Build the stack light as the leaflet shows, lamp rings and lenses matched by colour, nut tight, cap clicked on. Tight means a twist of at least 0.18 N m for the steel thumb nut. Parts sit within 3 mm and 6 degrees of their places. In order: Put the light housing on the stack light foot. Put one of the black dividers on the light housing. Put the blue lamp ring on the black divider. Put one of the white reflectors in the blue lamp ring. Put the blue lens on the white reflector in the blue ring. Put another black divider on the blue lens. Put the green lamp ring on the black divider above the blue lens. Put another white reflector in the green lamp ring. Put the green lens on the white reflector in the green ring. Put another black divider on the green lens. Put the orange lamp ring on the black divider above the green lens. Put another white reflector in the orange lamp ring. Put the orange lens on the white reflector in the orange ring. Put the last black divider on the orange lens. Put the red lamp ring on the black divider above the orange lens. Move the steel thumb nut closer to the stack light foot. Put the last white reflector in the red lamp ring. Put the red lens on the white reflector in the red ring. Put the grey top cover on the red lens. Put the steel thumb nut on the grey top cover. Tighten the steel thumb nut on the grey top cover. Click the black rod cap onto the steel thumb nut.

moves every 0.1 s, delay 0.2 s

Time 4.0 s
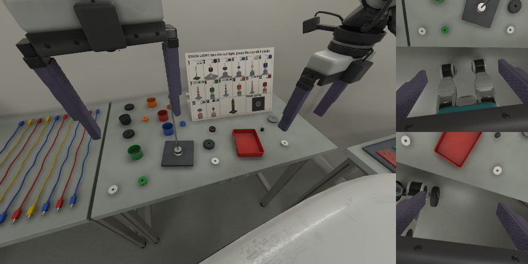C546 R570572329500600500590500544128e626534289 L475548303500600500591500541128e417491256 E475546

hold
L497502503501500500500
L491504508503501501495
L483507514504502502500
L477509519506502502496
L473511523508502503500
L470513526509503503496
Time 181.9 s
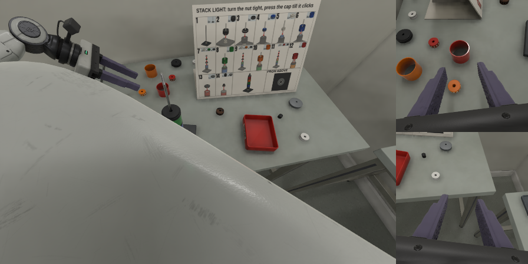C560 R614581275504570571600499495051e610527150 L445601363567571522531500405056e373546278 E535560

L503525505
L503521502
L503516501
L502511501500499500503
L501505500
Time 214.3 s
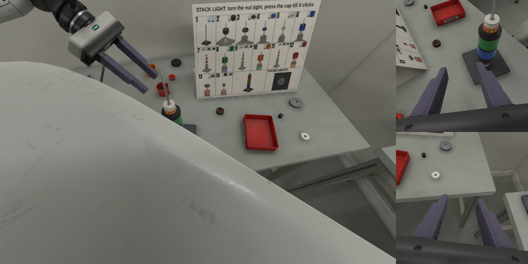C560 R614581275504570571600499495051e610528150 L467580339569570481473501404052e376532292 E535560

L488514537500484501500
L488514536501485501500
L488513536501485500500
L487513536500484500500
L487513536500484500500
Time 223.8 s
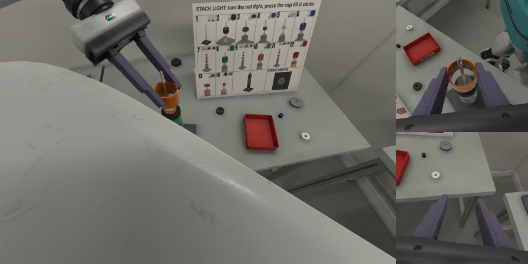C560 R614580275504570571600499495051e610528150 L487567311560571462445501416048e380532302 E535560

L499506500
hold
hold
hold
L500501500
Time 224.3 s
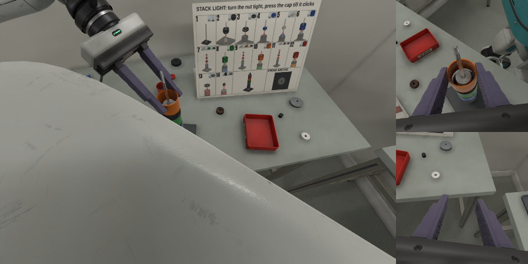C560 R614580275504570571600499495051e610528150 L486571311560571462445501416048e380532301 E535560

L500503500
L500504500
L500503500
L500503500
L500503500
L500502500
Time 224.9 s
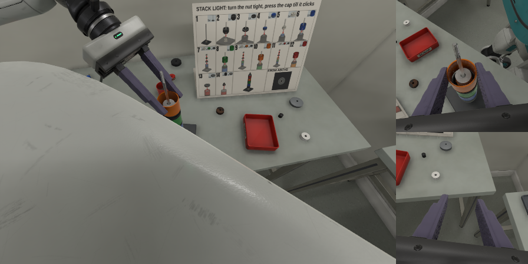C560 R614580275504570571600499495051e610528150 L486573311560571462445502416048e380531301 E535560

L500502500
L500502500
L500502500
L500502500
L500502500
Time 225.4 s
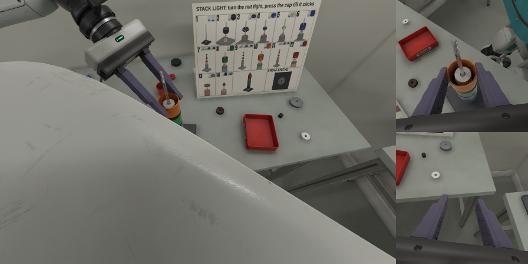C560 R614580275504570571600499495051e610528150 L486574311560571462445501416048e380531301 E535560

L500502500
hold
L500500500
hold
hold
hold
hold
hold
L500500500500500500520
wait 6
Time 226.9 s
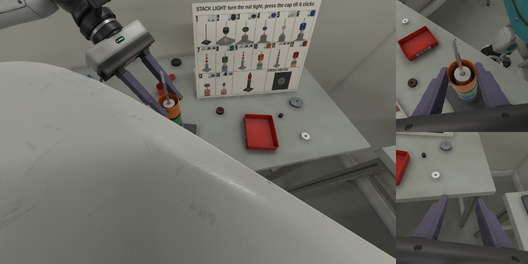C560 R614580275504570571600499495051e610528150 L486575311560571462445501416048e380531301 E535560

hold
hold
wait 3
L495500504
L488499508
L481498512
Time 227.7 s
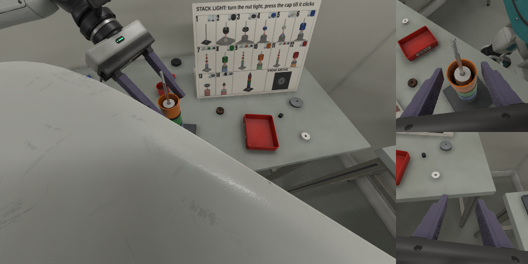C560 R614580275504570571600499495051e610528150 L486575311560571462445501416068e379531300 E535560

L478498516
L479501522500497500500
L482504529500492500500
L490506533500488501500
L499508533500486501500
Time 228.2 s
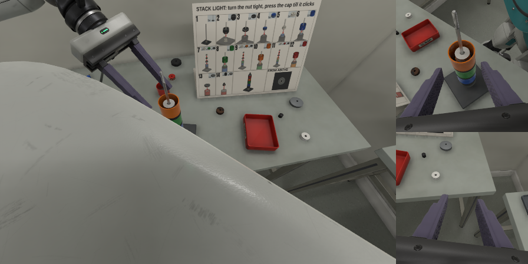C560 R614580275504570571600499495051e610528150 L476574320561570465449502414068e377531295 E535560

L503510533500486500500
L502510534500485500500
L501510534501485500500
L502510533501485500500
L502510534500485500500
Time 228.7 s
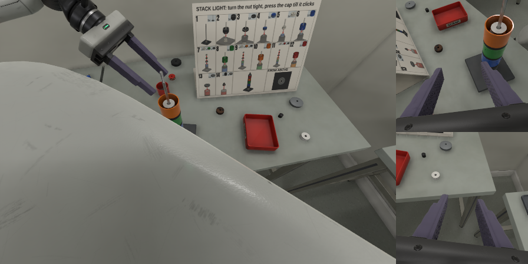C560 R614580275504570571600499495051e610528150 L475579339568571481473501404068e378530296 E535560

L501510534500485500500
L500510534501485500500
L500510533501485500500
L501509534500484500500
L501509534500484500500
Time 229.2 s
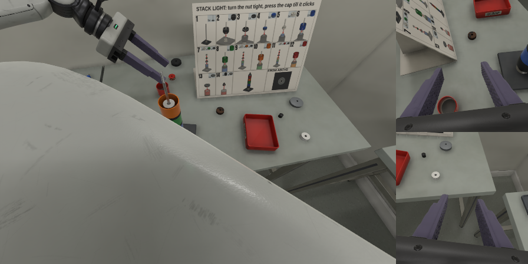C560 R614580275504570571600499495051e610528150 L476584356571570499498501400068e379530299 E535560

L500509534500485501500
L500510533501485501500
L500510533501485500500
L499510533500485500500
L499510534500485500500
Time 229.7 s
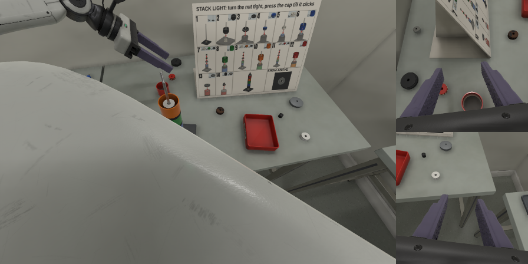C560 R614580275504570571600499495051e610528150 L476590377567571522530501405068e383531306 E535560

L500510534501485500500
L500509533501485500500
L499509532500485500500
L498510533500485500500
L498511533501485500500
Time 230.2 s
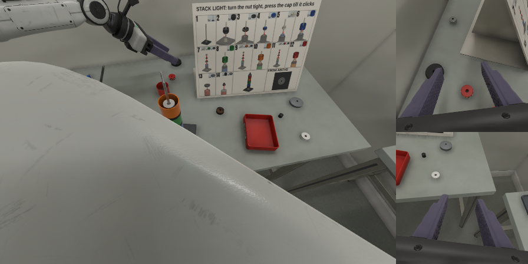C560 R614580275504570571600499495051e610528150 L476596396558571540555501417068e388534314 E535560

L499514532501485500500
L500518531500486501500
L501523524500490501500e516506516
L502526516500495500500
L503523509
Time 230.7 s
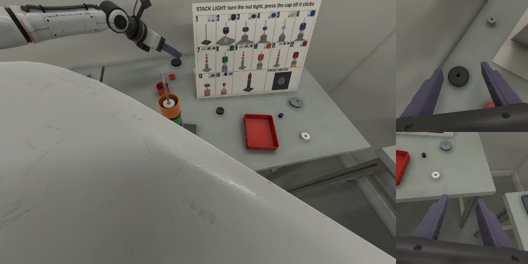C560 R614580275504570571600499495051e610528150 L476604413546571554575501434068e397538323 E535560

L502522504
L502516503
L502511502
L500506502
hold
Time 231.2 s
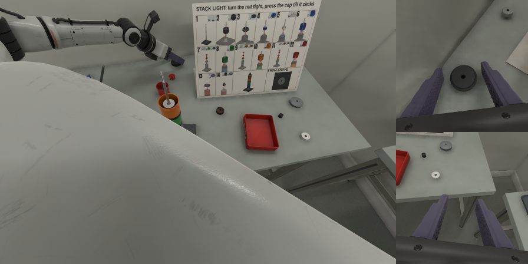C560 R614580275504570571600499495051e610528150 L477615417545571555577501436068e401541326 E535560

hold
hold
L500500499
L500500498500499500496
hold
L500500499
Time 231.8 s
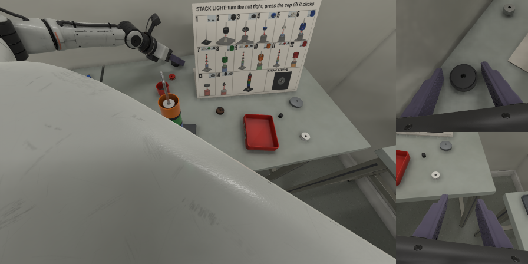C560 R614580275504570571600499495051e610528150 L477616418544571555577501436068e401541326 E535560

hold
L500500500500500500496
hold
L500500500500500500496
hold
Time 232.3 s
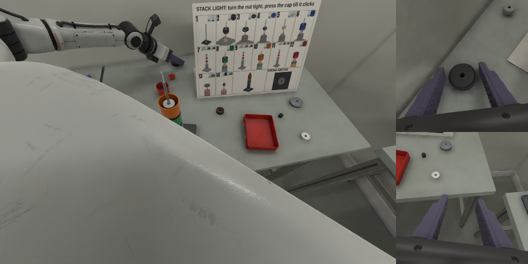C560 R614580275504570571600499495051e610528150 L477616417544571555578501437060e401541326 E535560

L500500500500500500496
hold
L500500500500500500496
hold
L500500500500500500496
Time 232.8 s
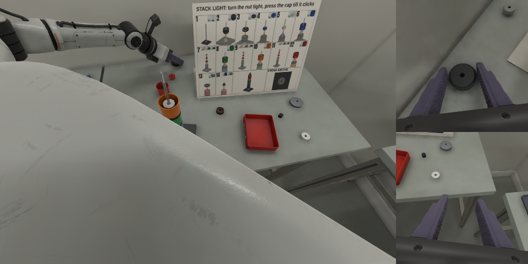C560 R614580275504570571600499495051e610528150 L477616417544571555578501437050e401541326 E535560

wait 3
L500492498500501500500
L499484496500502500500
L498475495500503500500
L498469493500504500500
L497465488500505500500
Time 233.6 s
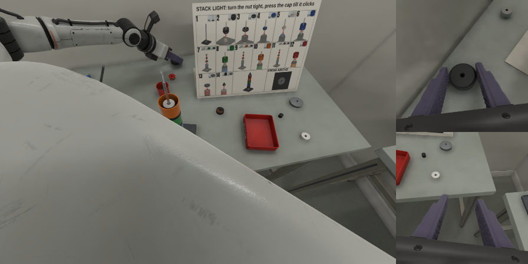C560 R614580275504570571600499495051e610528150 L477612416545571554576501435049e399539324 E535560

L499462482500508500500
L499464476500511500500
L499468471500513500500
L499471467499515500500
L499472465499516500500
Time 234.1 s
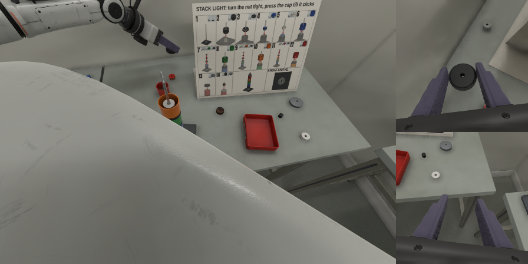C560 R614580275504570571600499495051e610528150 L476592406552571548566502425049e390534316 E535560

L498474464500516499500
L498474464500516499500
L498474464499516500500
L497474464499516500500
L497473465500516500500
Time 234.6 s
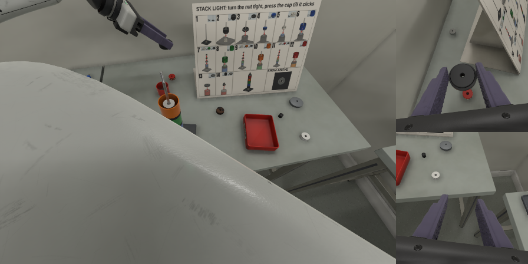C560 R614580275504570571600499495051e610528150 L475577387564570531541502409049e383531307 E535560

L497473465500516500500e495503492
L497474465499516500500
L496474464499516500500
L496474463499516500500
L497474464499516500500
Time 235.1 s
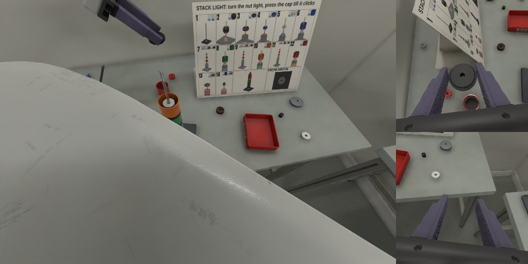C560 R614580275504570571600499495051e610528150 L473563369570571513516502401049e380531302 E535560

L496474465499516500500
L496474465499516500500
L496474464499515500500
L496474464500515500500
L499477463500516500500
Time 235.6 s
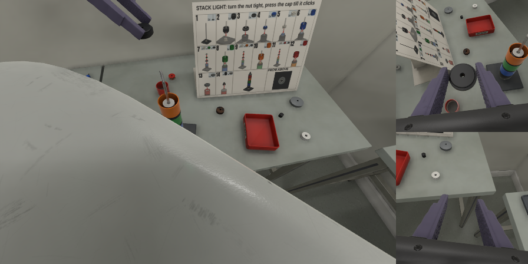C560 R614580275504570571600499495051e610528150 L470547347570571489483502401049e380531301 E535560

L504481462499516500500
L512489462499515500500
L519497463499513500500
L523504467499510500500
L524509473499507499500
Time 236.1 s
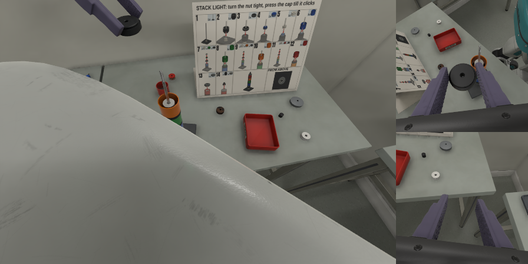C560 R614580275504570571600499495051e610528150 L472537328565571472459502409049e382531305 E535560

L522510479500505499500
L518508483500504500500
L513506488500503500500
L509504492
L505502496
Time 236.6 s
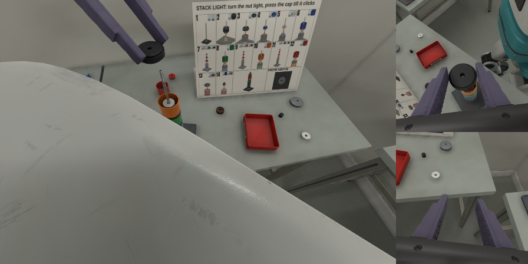C560 R614580275504570571600499495051e610528150 L484542313560571463446501416049e385530310 E535560

hold
L500500500
L500500500500501500500
hold
hold
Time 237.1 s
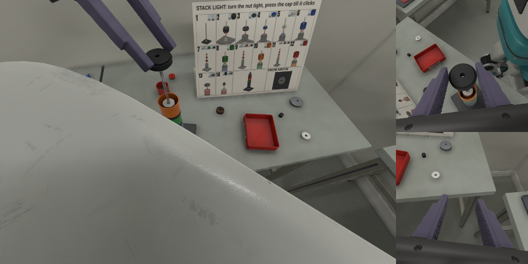C560 R614580275504570571600499495051e610528150 L486542311559571462445502417049e385530310 E535560

hold
L500501499
L500502498
L500502499
L500502500
L500503500
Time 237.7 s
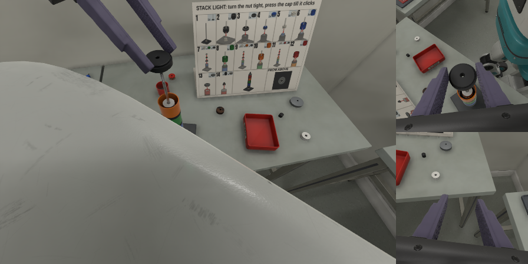C560 R614580275504570571600499495051e610528150 L486543311559571462445502417049e385530310 E535560

L500504500
L500504500
L500504500
L500504500
L500505500
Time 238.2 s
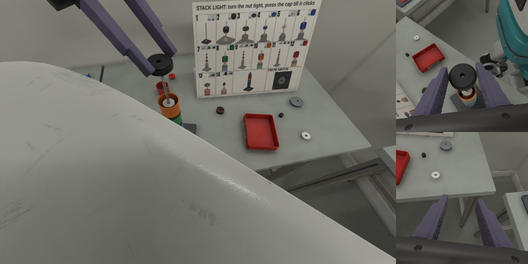C560 R614580275504570571600499495051e610528150 L486545311559571462445501417049e385530309 E535560

L500505500
L500505500
L500505500
L500504500
L500504500
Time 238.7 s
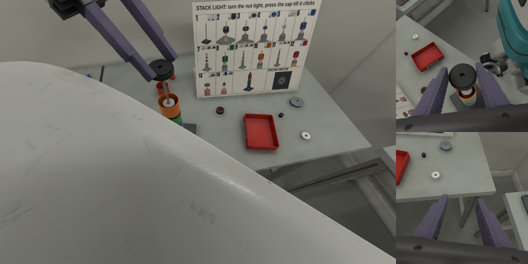C560 R614580275504570571600499495051e610528150 L486548310559571462445502417049e384530308 E535560

L500505500
L500505500
L500505500
L500505500
L500505500
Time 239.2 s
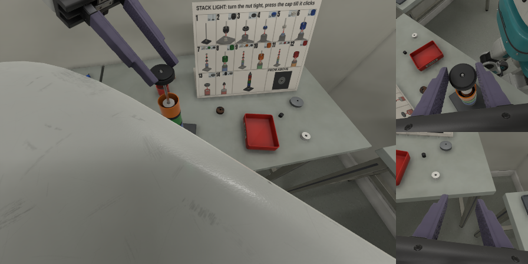C560 R614580275504570571600499495051e610528150 L486550310559571462445501417049e383530307 E535560

L500505500
L500505500
L500505500
L500505500
hold
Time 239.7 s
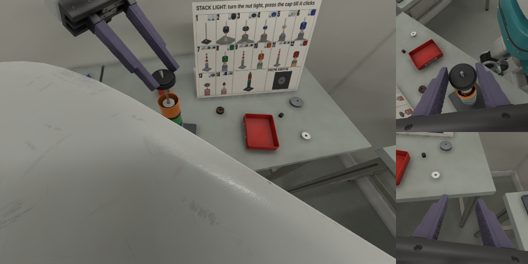C560 R614580275504570571600499495051e610528150 L486553310559571462445501417049e382530305 E535560

hold
hold
L500503500
L500506500
L499510500
L499513500
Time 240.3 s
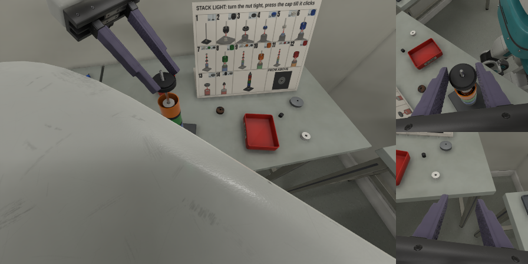C560 R614580275504570571600499495051e610528150 L486555310559571462445502417049e382530305 E535560

L500514500e497503497
L500514500
L500512501
L500510500
L500508500
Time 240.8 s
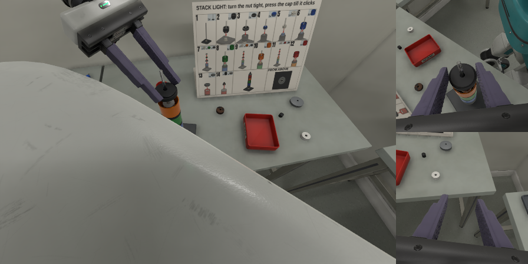C560 R614580275504570571600499495051e610528150 L486563311559571462445501417049e381531303 E535560

L500506500
hold
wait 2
L500501500
hold
L500502500
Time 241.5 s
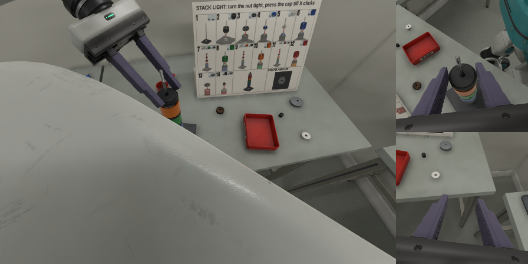C560 R614580275504570571600499495051e610528150 L486565311559571462445502417049e380531302 E535560

L500502500
L500502500
hold
L500502500
L500502500
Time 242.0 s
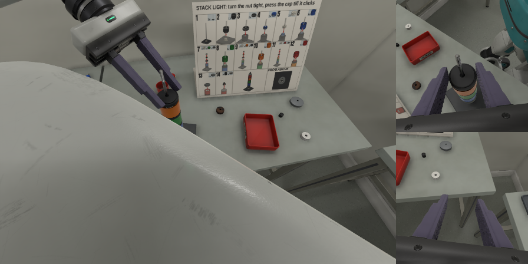C560 R614580275504570571600499495051e610528150 L486566311559571462445502417049e380531302 E535560

L500502500
hold
L500502500
L500502500
L500500500
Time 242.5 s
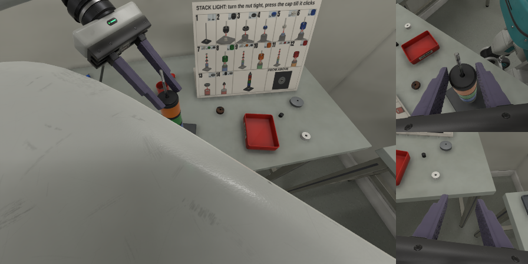C560 R614580275504570571600499495051e610528150 L486567311559571462445502417049e380530302 E535560

hold
hold
hold
hold
hold
L500500500500500500519
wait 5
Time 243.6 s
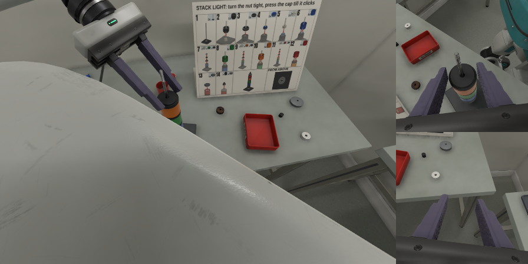C560 R614580275504570571600499495051e610528150 L486567311559571462445502417064e380531302 E535560

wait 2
L494499504
L488499508
L481498512
L477499516500499500500
L479503522500495500500
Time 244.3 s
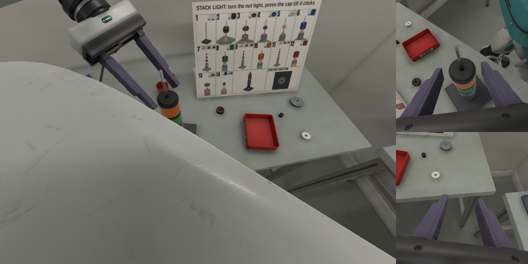C560 R614580275504570571600499495051e610528150 L481567314559571462445502417068e379530299 E535560

L484507527500490500500
L491510529500487500500
L498512528500485501500
L500513527500484501500
L500513526500485500500
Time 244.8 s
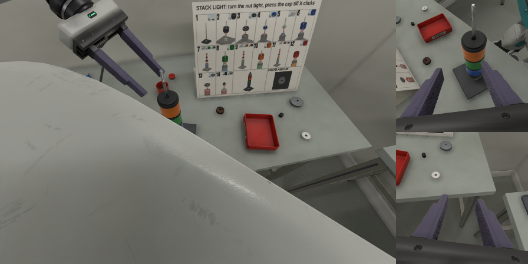C560 R614580275504570571600499495051e610528150 L474571328566571474462501408068e376529293 E535560

L500513526500485500500
L500512526501484500496
L500512526501484500500
L500512525500484500500
L500513526500484500500
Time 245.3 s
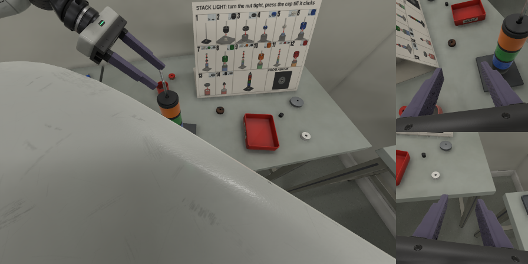C560 R614580275504570571600499495051e610528150 L474578343571571494491501400068e376528291 E535560

L499513526500485500496
L499513526501485500500
L499513526501484500496
L499512526500484500500
L499513526500485501496
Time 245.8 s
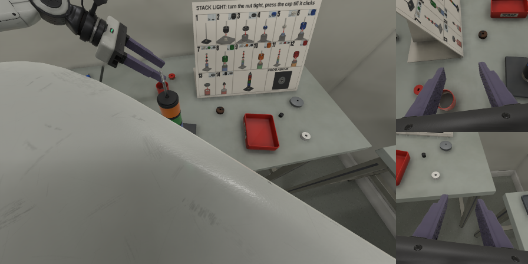C560 R614580275504570571600499495051e610528150 L474585358569570515520501402056e376526292 E535560

L498513526500485501500
L498513526500484500500e503502509
L498512525501484500500
L498512525501485500500
L498513525500484500500
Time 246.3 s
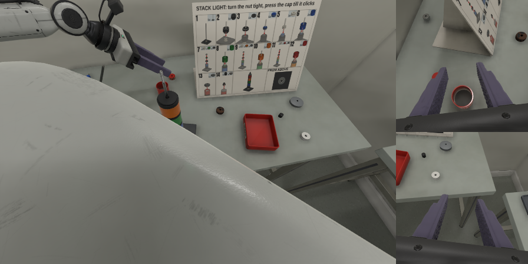C560 R614580275504570571600499495051e610528150 L473593372562571535548501412052e379527298 E535560

L498513525500484500500
L498517526500485500500
L498522526500485500500
L500526520500489500500
L502528514501494500500
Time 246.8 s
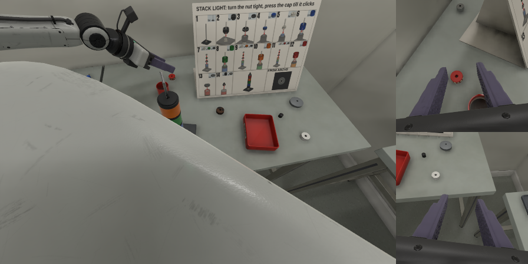C560 R614580275504570571600499495051e610528150 L472602386549571550571501430052e383530307 E535560

L503526509501497501500
L503522505
L501516503
L501512501
L500506501
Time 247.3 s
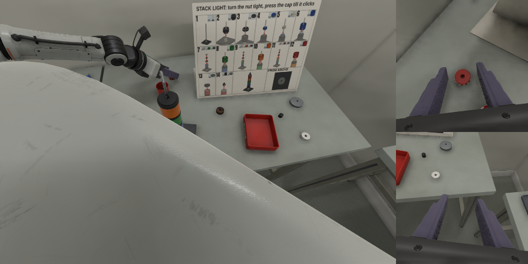C560 R614580275504570571600499495051e610528150 L474615391546571554575502434052e388535314 E535560

hold
L500500500
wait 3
L501499501500500500496
hold
L500500501
hold
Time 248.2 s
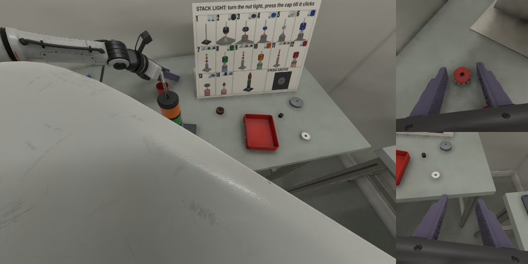C560 R614580275504570571600499495051e610528150 L474617391546571554575502434052e389536314 E535560

L500500500500500500496
hold
L500500500500500500496
hold
L500500500500500500496
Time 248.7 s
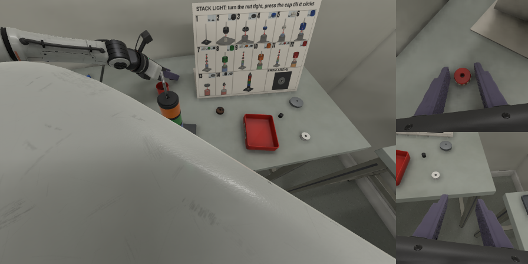C560 R614580275504570571600499495051e610528150 L474617392546571554575502434040e389536314 E535560

hold
L500500500500500500496
hold
L500500500500500500496
hold
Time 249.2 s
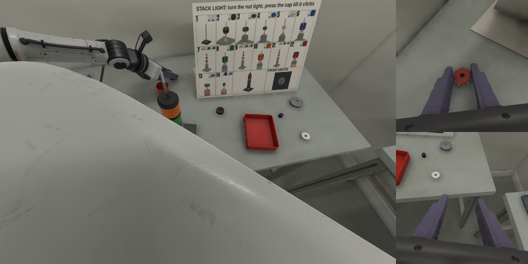C560 R614580275504570571600499495051e610528150 L474617392546571554575502434032e389536314 E535560

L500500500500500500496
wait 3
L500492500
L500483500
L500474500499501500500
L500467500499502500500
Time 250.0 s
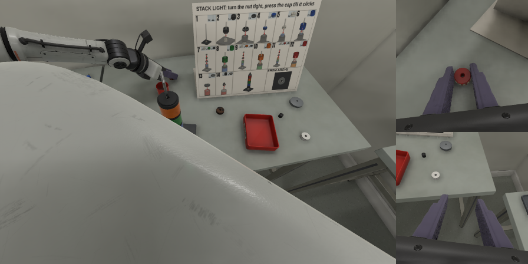C560 R614580275504570571600499495051e610528150 L474614392546571554575502434029e388535313 E535560

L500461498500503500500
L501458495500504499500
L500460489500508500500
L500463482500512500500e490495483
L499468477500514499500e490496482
